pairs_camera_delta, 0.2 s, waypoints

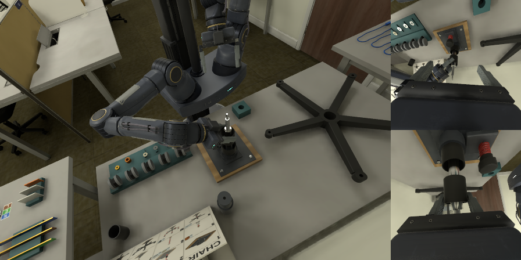R 123 11 664, 82 1 57, -40 -71 58, 53. L 95 -235 661, 17 91 38, 98 -13 -12, 110. Base. Camera 1426, -18 -57 -80

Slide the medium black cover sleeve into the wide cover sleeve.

R: position x=+4 y=+16 z=+22 rotation rx=+0.0 ry=+0.3 rz=+0.7 grip=-3 | L: position x=+0 y=-1 z=-1 rotation rx=+0.1 ry=+0.0 rz=-0.3 grip=-1 | base forward=+0 left=+0 turn_left=+0.0
